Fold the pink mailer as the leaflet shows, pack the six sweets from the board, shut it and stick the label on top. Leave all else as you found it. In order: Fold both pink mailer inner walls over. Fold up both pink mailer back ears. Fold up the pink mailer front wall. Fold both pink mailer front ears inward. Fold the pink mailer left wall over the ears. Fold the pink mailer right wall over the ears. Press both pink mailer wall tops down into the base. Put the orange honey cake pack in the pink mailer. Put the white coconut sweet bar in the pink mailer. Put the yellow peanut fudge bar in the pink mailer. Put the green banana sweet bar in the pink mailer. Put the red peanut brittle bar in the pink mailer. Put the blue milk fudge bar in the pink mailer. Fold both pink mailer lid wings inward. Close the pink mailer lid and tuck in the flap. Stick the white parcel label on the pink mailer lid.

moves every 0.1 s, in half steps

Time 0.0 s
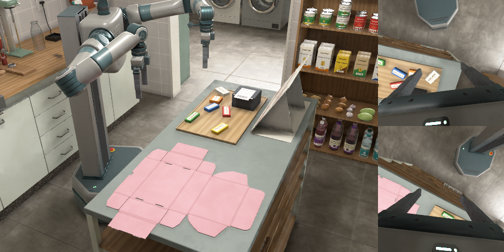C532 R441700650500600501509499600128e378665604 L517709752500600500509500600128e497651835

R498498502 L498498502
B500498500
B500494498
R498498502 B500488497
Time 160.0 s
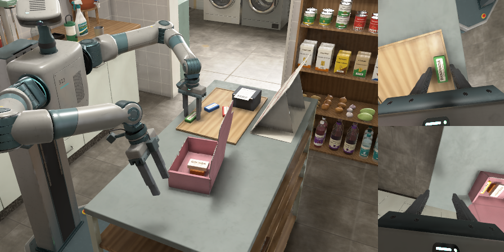C532 R473705493533594490529500596075e378629457 L497744665499600500416499554059e461661741

L498500500
hold
hold
L498498502500500500468
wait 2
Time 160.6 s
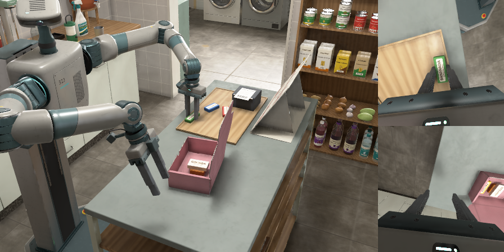C532 R473705493533594490529500596075e378629457 L497745666499600500416499554034e461662741

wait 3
L498498500500500500490
hold
L498494500
L500486500
L500468500
L500446498
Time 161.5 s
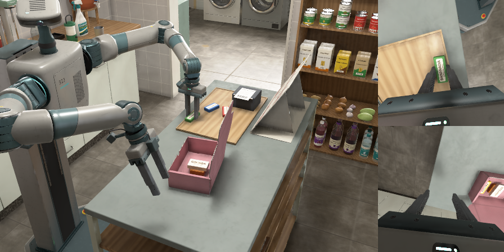C532 R473706493533594490529500596075e378629457 L498743666499600500416499554034e461661741

L498422498
L496402499e498464502
L496394499e498456500
L498398502
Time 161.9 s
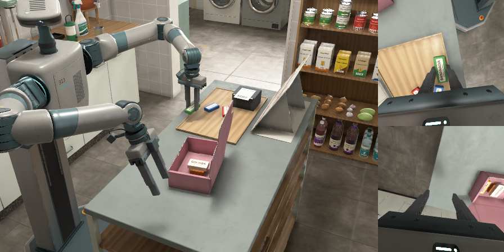C532 R473705493533594490529500596075e378629457 L498730665499600500416500554034e460656742

L498420502
L498450502
hold
hold
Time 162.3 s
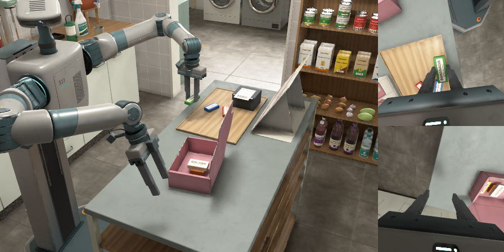C532 R473705492533594490529500596075e378629457 L498720665499600500416499554034e459652742

hold
hold
L499490487500508498500
L501486469500518498500
L504480435500538500500
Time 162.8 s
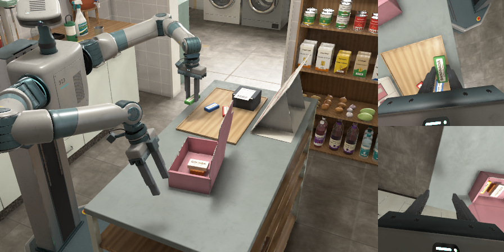C532 R473705493533594490529500596075e378629457 L498719664500600500417500556034e460652741

L508480401500560500500
L512484363500586500500
L517490336500604500500e591480361
L519498316500616500500
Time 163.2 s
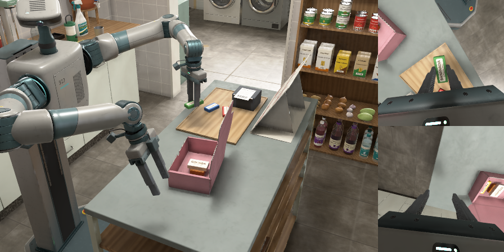C532 R473705493533594490529500596075e378629457 L500717646499600501445499584034e472650726

L521502308498620498500
L520504302498612498500
L521502300498598498500
L520502302498574500500e548500304
